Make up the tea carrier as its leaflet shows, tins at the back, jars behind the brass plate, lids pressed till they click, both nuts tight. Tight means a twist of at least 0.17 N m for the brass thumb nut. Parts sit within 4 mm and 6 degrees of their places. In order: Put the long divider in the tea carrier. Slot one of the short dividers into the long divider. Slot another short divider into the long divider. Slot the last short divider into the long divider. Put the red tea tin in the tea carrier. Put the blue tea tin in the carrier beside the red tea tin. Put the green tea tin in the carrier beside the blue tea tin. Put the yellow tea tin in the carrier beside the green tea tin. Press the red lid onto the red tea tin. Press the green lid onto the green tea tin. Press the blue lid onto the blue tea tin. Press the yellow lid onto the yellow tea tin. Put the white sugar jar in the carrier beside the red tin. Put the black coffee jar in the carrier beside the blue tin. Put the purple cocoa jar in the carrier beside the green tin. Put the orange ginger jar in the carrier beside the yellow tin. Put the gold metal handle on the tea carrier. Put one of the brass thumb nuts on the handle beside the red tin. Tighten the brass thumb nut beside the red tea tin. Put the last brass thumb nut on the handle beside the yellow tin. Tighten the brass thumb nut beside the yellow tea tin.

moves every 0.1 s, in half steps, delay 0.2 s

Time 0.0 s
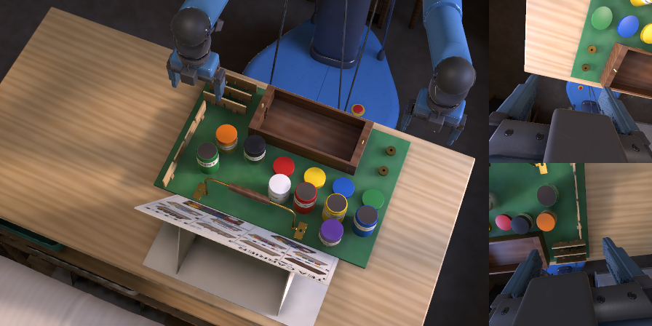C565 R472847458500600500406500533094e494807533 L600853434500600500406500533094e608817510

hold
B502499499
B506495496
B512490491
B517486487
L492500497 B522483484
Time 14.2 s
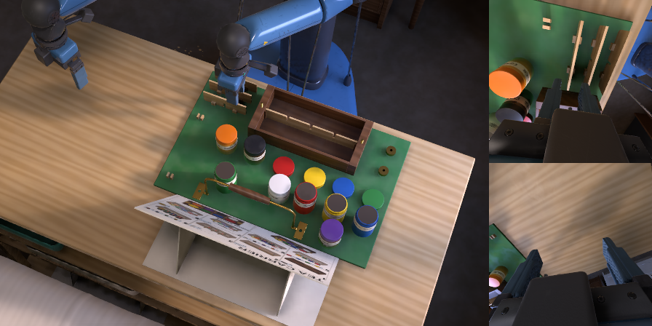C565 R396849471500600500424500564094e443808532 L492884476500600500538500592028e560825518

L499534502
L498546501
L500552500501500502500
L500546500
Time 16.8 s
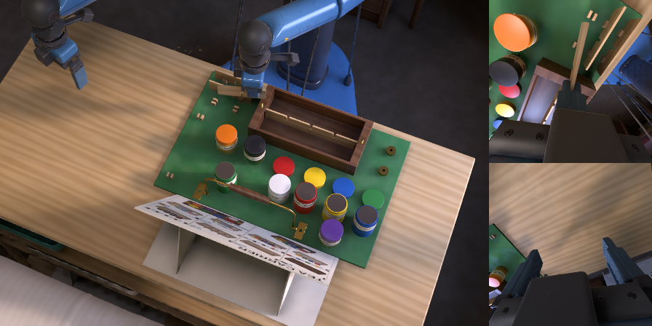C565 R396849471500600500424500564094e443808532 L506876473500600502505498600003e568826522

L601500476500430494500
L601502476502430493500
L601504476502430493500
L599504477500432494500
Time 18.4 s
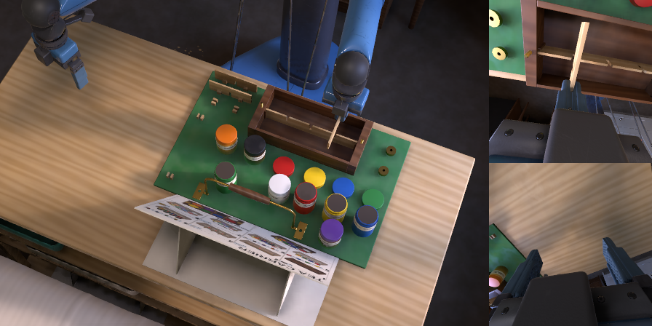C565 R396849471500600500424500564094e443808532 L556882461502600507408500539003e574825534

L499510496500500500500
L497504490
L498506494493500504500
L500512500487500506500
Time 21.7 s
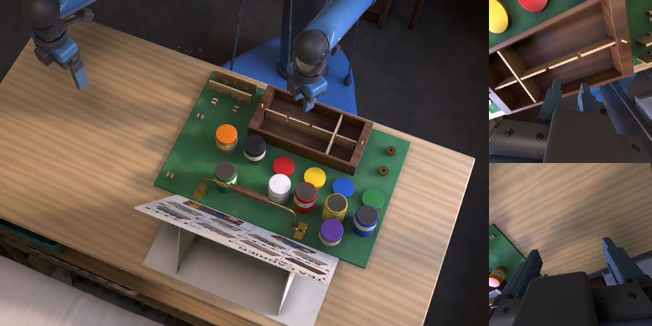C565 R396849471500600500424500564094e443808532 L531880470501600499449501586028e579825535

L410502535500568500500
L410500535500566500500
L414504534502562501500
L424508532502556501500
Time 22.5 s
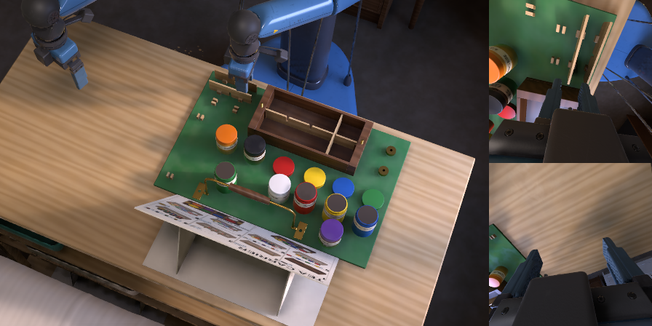C565 R395849471500600500424500564094e443808532 L497882484500600499535501594028e568826522

L498500501501500502500
hold
hold
L500516500
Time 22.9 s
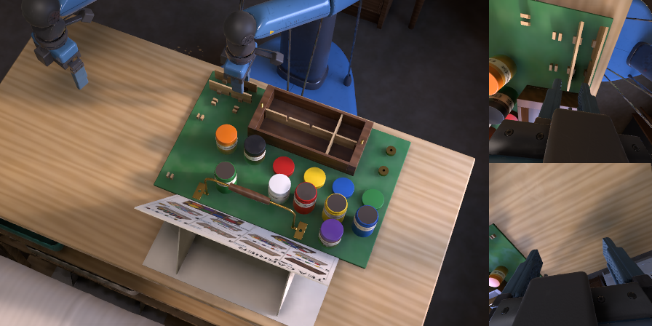C565 R396849471500600500424500564094e443808532 L495884484500600500538500592028e566826522

L500534500
L500546500
L500552500500502500500
L501544502
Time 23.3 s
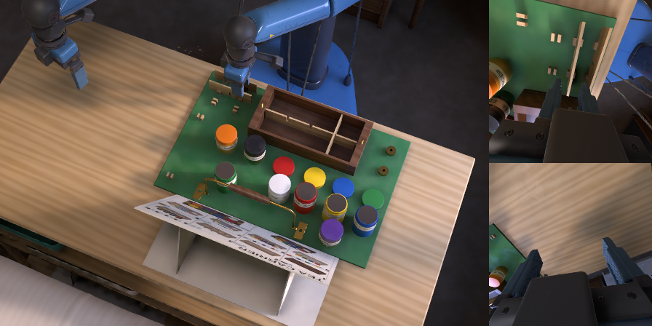C565 R396849471500600500424500564094e443808532 L495889484500600500538500593028e566826522

L501532502500500500500
L500516500
hold
hold
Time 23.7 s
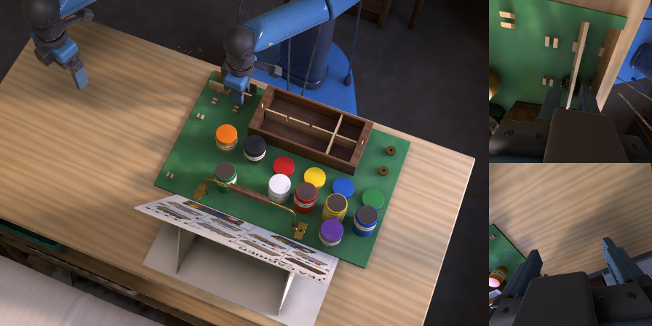C565 R396849471500600500424500564094e443808532 L495898485500600500539500592028e565825521

L501500502500500500472
hold
hold
hold
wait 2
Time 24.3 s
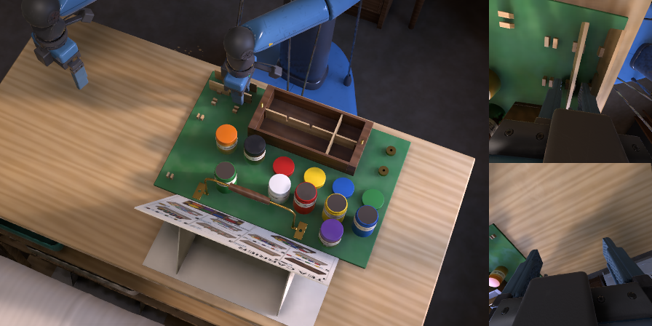C565 R396849471500600500424500564094e443808532 L495898485500600500538500592021e565825521

hold
hold
L500480500
L502458499
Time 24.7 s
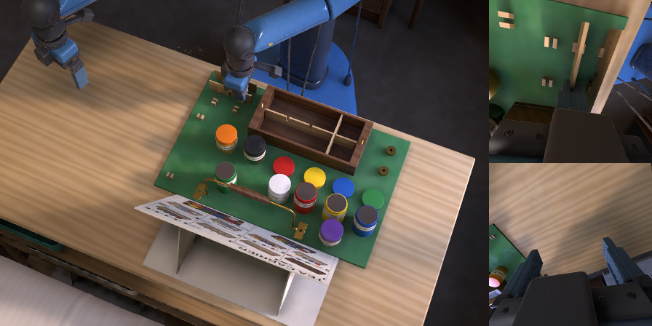C565 R396849471500600500424500564094e443808532 L495898485500600500538500592003e565825521

L508438498500494500500
L517424493502484499500
L534428487502466499500
L551444482503452497500
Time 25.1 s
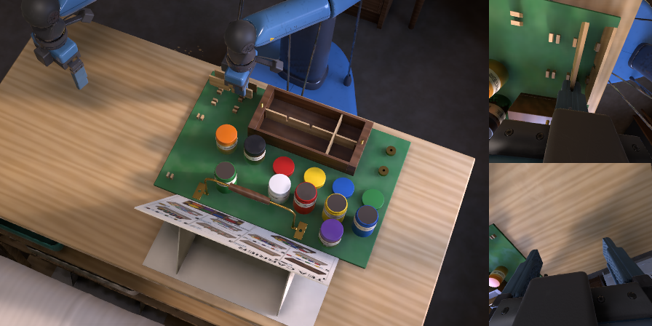C565 R396849471500600500424500564094e443808532 L496889484500600500537500593003e567826522

L562468477503442497500
L565486474503436497500
L568496475503434495500
L568500475501434496500
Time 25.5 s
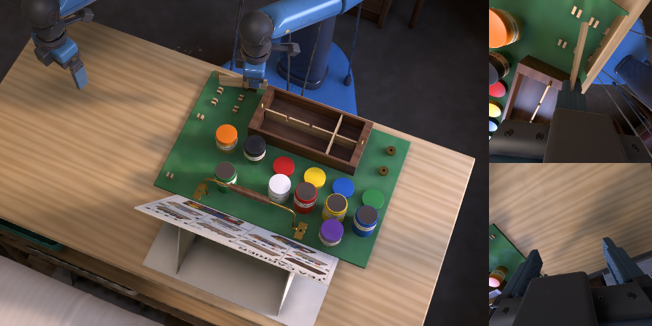C565 R396849471500600500424500564094e443808532 L506877480500600502504498600003e572826524

L567500473501434496500
L570500474500434494500
L567500473500434494500
L566504476500436494500
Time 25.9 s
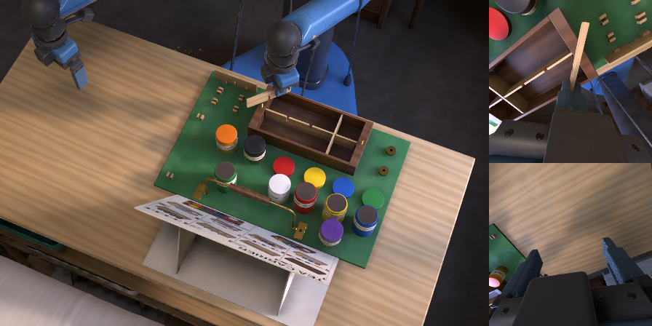C565 R396849471500600500424500564094e443808532 L521877475501600505454496589003e576826529

L564506476500440494500
L558510478501446496500
L539514485501462496500
L523516492501478496500
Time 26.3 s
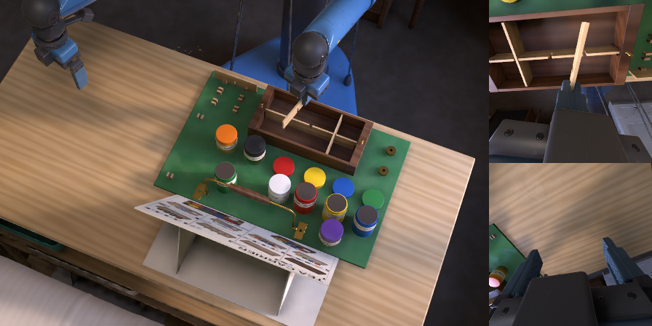C565 R396849471500600500424500564094e443808532 L536877469502600506417499556003e577825533

L509512495
L502504499
hold
hold
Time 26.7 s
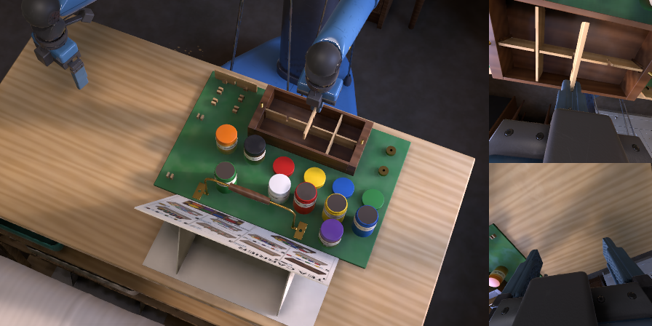C565 R396849471500600500424500564094e443808532 L542880467503600508408500538003e576825534

L498508499
L497516497498500501500
L499516498
L499516498
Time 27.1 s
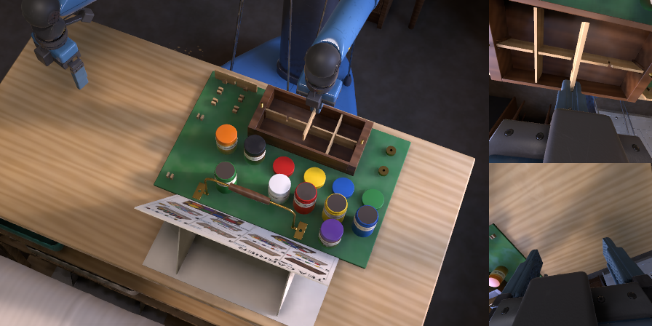C565 R396849471500600500424500564094e443808532 L542882467503600507408500539003e576825534

L498510494
L495504491499500502500
L496506495493500504500
L499510498487500506500
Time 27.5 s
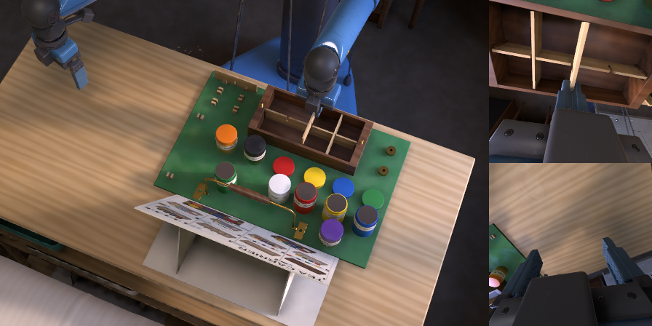C565 R396849471500600500424500564094e443808532 L541885466503600507408500539003e576825533

L501512502491500505500
L501512502496500501500
L501516502498500501500
L501522502
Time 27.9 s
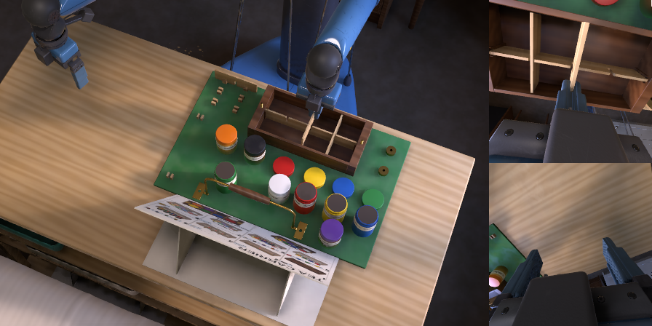C565 R396849471500600500424500564094e443808532 L541887466500600501408500539003e578825536

L502526501
L501528502
L500526500
L500520500
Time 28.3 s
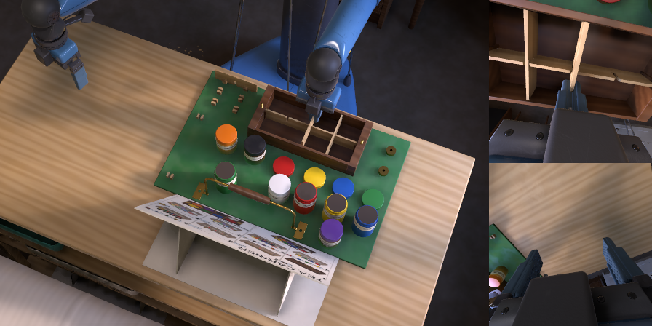C565 R396849471500600500424500564094e443808532 L542892466500600500408500539003e578825537

L500510500
hold
L501500502
hold
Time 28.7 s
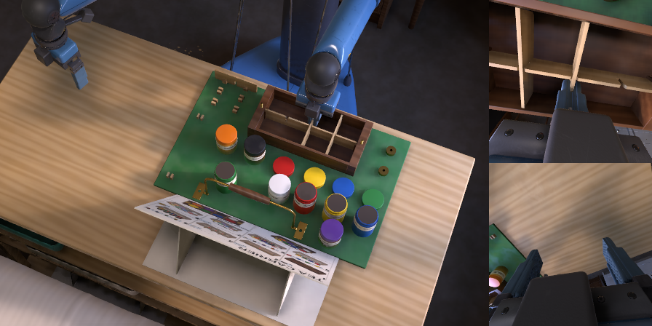C565 R396849471500600500424500564094e443808532 L541896466500600500408500539003e578825536

hold
hold
L500500500500500500515
L500500500500500500511
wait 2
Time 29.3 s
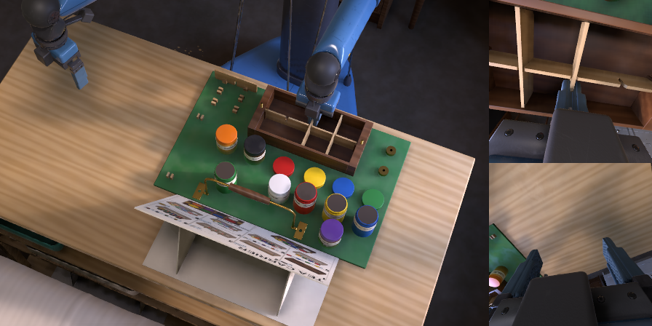C565 R396849471500600500424500564094e443808532 L541896466500600500408500539003e578825536

hold
hold
L500488500500500500514
L500468500
L493452504500508500500
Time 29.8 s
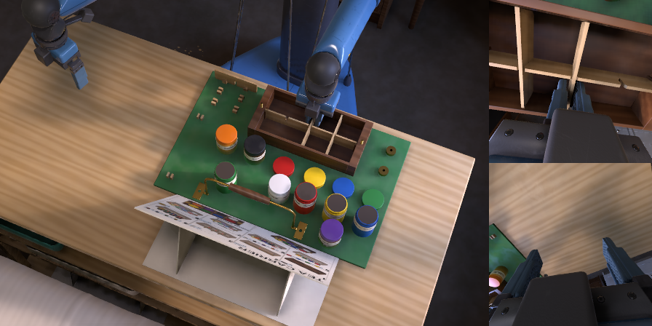C565 R396849471500600500424500564094e443808532 L541896466500600500408500539014e578825536

L481440514500522500500
L463448525500540500500
L445472534500556500500
L436490540502566499500
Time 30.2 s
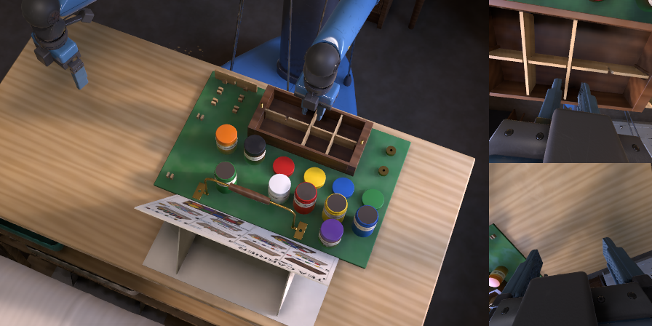C565 R396849471500600500424500564094e443808532 L539886467500600500411500546028e579825537

L433496541502570499500
L431500542500572500500
L433502541501572502500
L433500543501570502500
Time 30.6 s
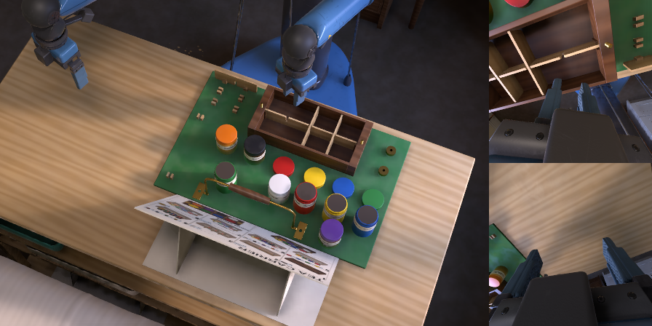C565 R396849471500600500424500564094e443808532 L526882476500600500442500582028e581825534

L433500543500570500500
L435502541502568499500
L436502538502566501500
L447504533501556502500
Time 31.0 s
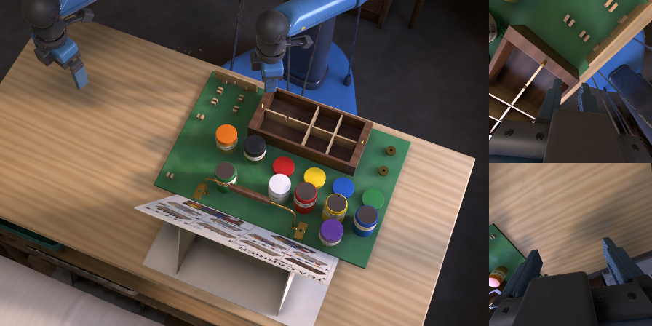C565 R396849471500600500424500564094e443808532 L511882485500600499494501600028e578825529

L463506525500538500500
L481504514500520500500
L493502504501508502500
hold
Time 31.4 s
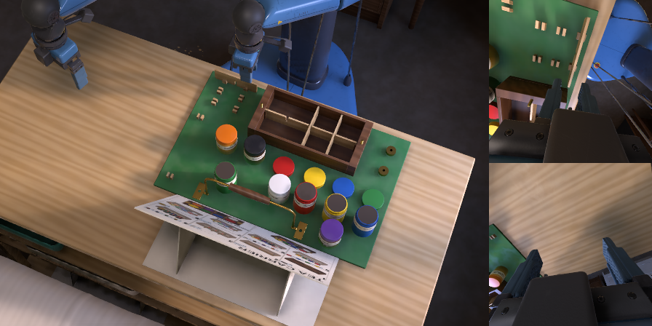C565 R395849471500600500424500564094e443808532 L499883492501600499535500594028e573826525

hold
L500516500
L501534502502500499500
L502546501
